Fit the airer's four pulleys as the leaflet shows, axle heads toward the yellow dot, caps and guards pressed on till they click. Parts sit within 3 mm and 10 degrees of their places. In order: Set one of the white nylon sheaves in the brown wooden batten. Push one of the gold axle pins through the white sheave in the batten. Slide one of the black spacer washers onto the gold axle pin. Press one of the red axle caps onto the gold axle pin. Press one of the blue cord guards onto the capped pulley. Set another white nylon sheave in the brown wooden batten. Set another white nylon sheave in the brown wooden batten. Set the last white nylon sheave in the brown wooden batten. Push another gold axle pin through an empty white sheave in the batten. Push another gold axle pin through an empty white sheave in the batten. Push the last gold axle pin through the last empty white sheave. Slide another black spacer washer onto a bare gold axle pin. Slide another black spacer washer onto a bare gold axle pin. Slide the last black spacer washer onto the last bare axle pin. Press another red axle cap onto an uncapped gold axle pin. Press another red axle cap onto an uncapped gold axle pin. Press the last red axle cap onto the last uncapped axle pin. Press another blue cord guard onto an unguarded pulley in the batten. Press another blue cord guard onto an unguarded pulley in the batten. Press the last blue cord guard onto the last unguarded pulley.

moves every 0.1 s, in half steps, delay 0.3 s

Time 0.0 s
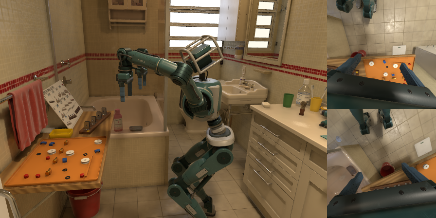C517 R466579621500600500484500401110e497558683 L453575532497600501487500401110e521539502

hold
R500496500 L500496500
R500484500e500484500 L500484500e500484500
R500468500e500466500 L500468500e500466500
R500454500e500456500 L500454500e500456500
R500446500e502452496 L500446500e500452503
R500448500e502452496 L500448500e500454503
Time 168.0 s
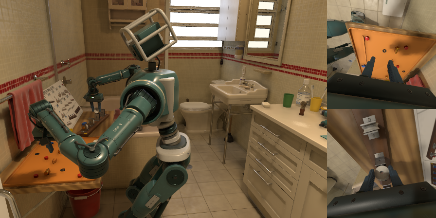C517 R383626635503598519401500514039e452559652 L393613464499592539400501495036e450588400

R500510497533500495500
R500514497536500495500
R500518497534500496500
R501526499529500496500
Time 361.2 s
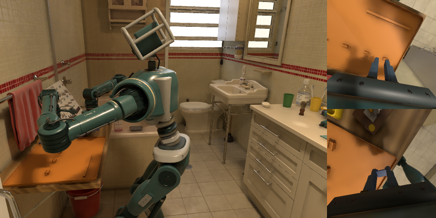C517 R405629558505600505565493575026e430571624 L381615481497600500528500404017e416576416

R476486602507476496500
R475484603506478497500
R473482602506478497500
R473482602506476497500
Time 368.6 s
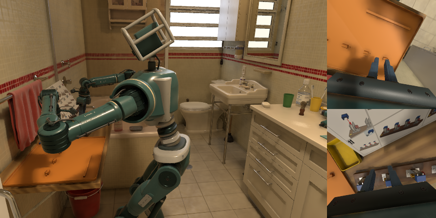C517 R367625605479598502509500600036e444566641 L381615481497600500528500404017e416576416

R445510396500498521500
R442506399502496520500
R443506401502496520500
R445506399500496521500
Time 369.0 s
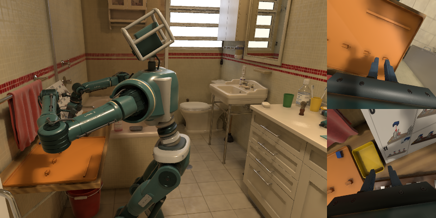C517 R356627584465594502507501600036e434569630 L381615481497600500528500404017e416576416

R445508399500496521500
R444512402499496520500
R448526421501498516500
R455538447501498513500
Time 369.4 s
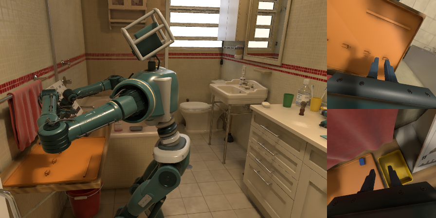C517 R344629562452587501504501600036e424572614 L381615481497600500528500404017e416576416

R464542475
R473538494
R486522502
hold
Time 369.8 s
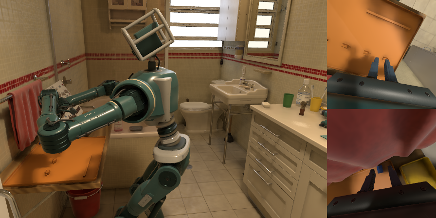C517 R334635547443582500502501600036e420576596 L381615481497600500528500404017e416576416

R500500503
hold
hold
hold
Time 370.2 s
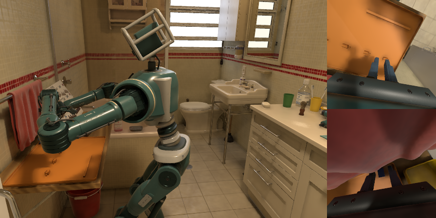C517 R331639547442582500501501600036e419579591 L381615481497600500528500404017e416576416

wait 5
R497506494
R496514490500498500500
R499520490
R499520496
R499512499
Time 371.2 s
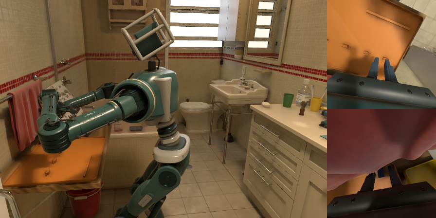C517 R331640546442582500501501600036e419580591 L381615481497600500528500404017e416576416

hold
R500500500
hold
R500502500
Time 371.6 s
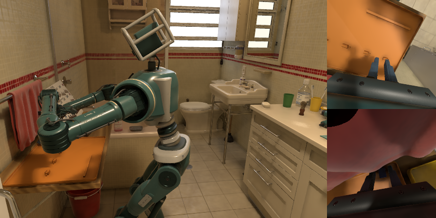C517 R330643545442582500501501600036e420582588 L381615481497600500528500404017e416576416

R500504503
R500506503500500500474
hold
R500502500
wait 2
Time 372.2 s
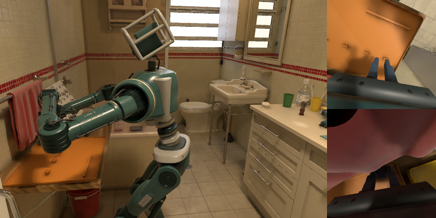C517 R330644546442582500501501600026e420582588 L381615481497600500528500404017e416576416

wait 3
R500484500
R504466502
R520448514500506500500
R537440529500512497500
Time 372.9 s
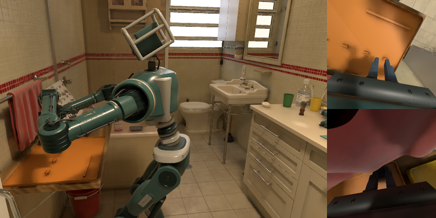C517 R330644546442582500501501600019e420582588 L381615481497600500528500404017e416576416

R545452553499524496500e505460565
R546472572499532493500e512470564
R542484583499538493500
R541486584499538493500
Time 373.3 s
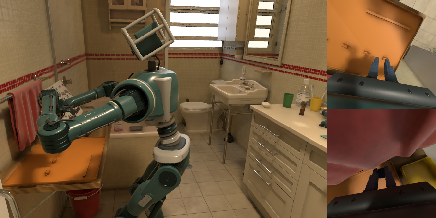C517 R335634549443582502505501600019e420577596 L381615481497600500528500404017e416576416

R542486586500538494500
R543486587499540496500
R543486587497540494500
R542488586497538494500
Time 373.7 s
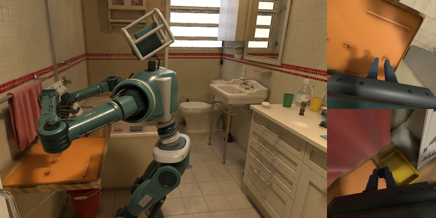C517 R344629564448584515529501596019e422572609 L381615481497600500528500404017e416576416

R541488584497538494500
R542490586497538494500
R543490587496538496500
R543490590496538496500
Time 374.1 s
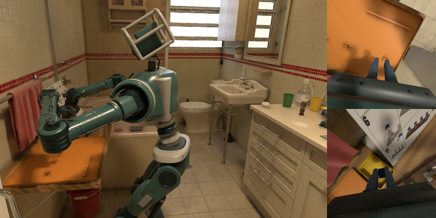C517 R353626582457586527555501584019e427570620 L381615481497600500528500404017e416576416

R541490587496538496500
R539488586496538496500
R536486586496538496500e531488534
R535486581496538496500e531488531
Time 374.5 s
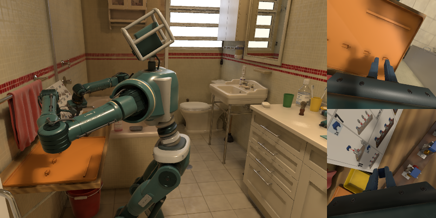C517 R362624601468588535576501565019e434569631 L381615481497600500528500404017e416576416

R538486581496538498500e535492533
R539484583496538498500e538494533
R542486583496536498500e541492533
R544488582496536498500
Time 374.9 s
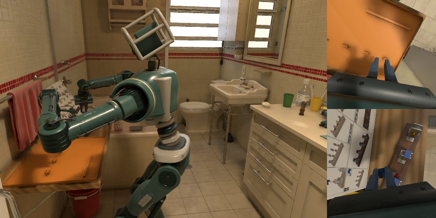C517 R370621618482590539591501541019e441567639 L381615481497600500528501404017e416576416

R544490582496538498500
R541490579494538500500
R537506574494534500500
R532524565497528500500
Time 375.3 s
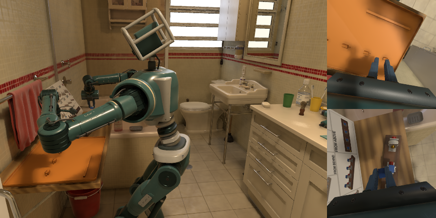C517 R379618636493592539599501515019e450566646 L381615481497600500528500404017e416576416

R519536542499516499500
R508536517500506500500
R500522503
hold
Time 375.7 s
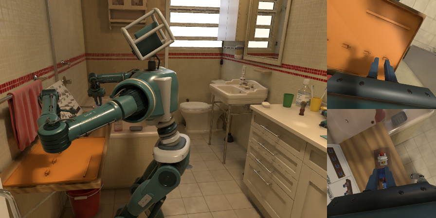C517 R387619651503593536599501489019e457567650 L381615481497600500528500404017e416576416

R500500500
hold
hold
hold
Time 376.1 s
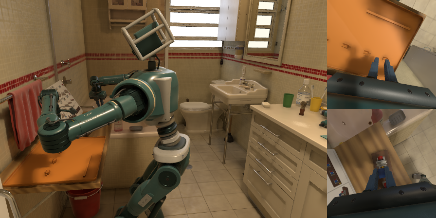C517 R388624653504593536599501487019e458568650 L381615481497600500528500404017e416576416

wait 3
R501500507
R502500517
R503502530
R504504537497500500500
R503508530
R503512516
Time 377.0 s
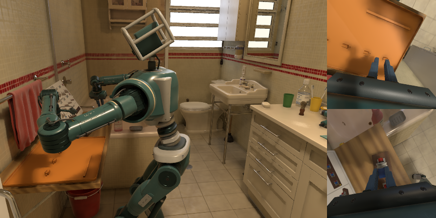C517 R388624656504593536599501487019e458568651 L381615481497600500528500404017e416576416

R501508504
hold
hold
R500504500
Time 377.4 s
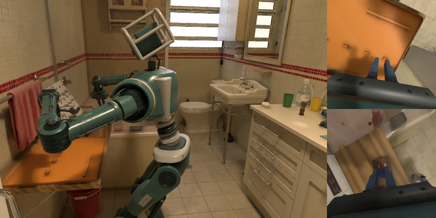C517 R389626661504594535599500487019e460569651 L381615481497600500528500404017e416576416

R500510500
R500510497
R500506494503500500500
R500504494506500500500
R500502494511500498500
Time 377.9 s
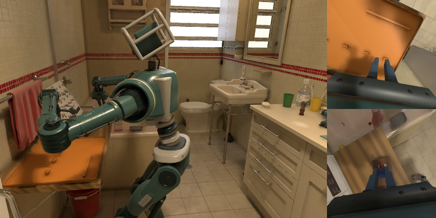C517 R389627661504594535599501487019e460569651 L381615481497600500528500404017e416576416

R499502496520500498500
R499500496527498497500
R499500496526498496500
R500500497521500497500
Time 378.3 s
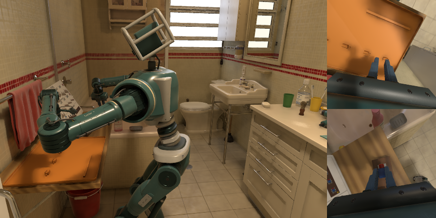C517 R389628660505592539599501487019e459570651 L381615481497600500528500404017e416576416

R501504499
R503508500503500500500
hold
hold
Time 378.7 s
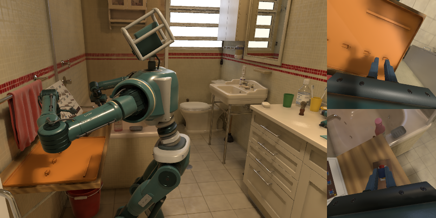C517 R389628660506583556599501487019e456571649 L381615481497600500528500404017e416576416

hold
R500506500
R500512500
R501514499
R501514499
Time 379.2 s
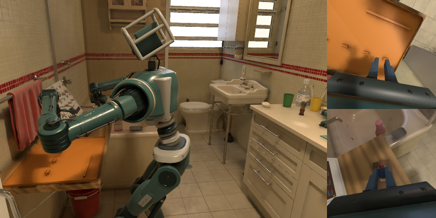C517 R389629660506582557599501488019e456571649 L381615481497600500528500404017e416576416

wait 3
R503508500
R503502500
R503500500
hold
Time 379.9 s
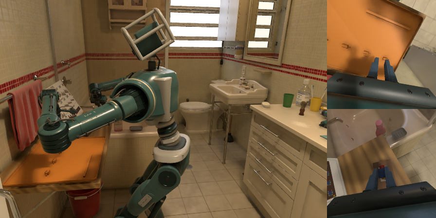C517 R389630660506582557599502488019e456571649 L381615481497600500528501404017e416576416

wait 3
R504498499
R504496499e501490501
hold
hold
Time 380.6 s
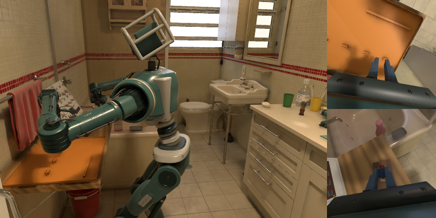C517 R389630660506582557599502488019e456571649 L381615481497600500528500404017e416576416

hold
hold
hold
R499496499500500500517
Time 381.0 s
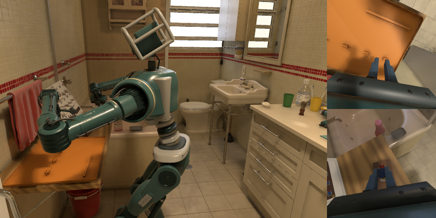C517 R389630660506582557599501487019e456570649 L381615481497600500528500404017e416576416

hold
hold
hold
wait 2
R500494500
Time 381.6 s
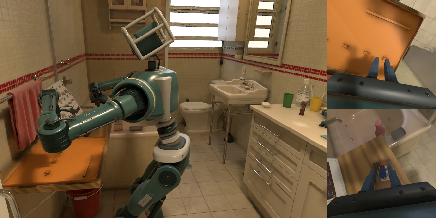C517 R389629660506582557599501487036e456570649 L381615481497600500528500404017e416576416

R499480501
R507458499
R524436494
R544428490
R559432485
